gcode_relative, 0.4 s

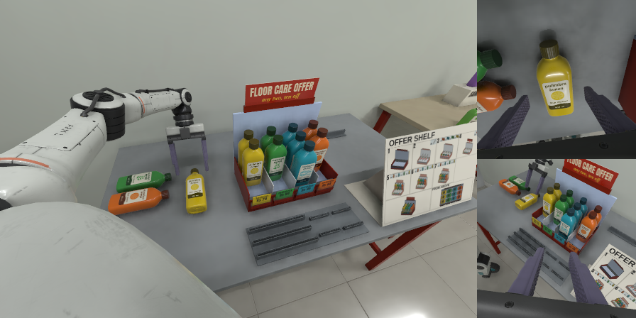R 573 -176 415, 7 74 -67, 99 -10 0, 44. L 438 484 98, -32 -35 -88, 74 -67 0, 96. Base. Head 36 42. Camera 137 49 600, 60 44 -67, 59 -81 0

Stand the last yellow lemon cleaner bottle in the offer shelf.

T2 G91 G1 X-4.4 Y-3.7 Z-19.5 A0.0 B-0.1 C0.4 S96.3
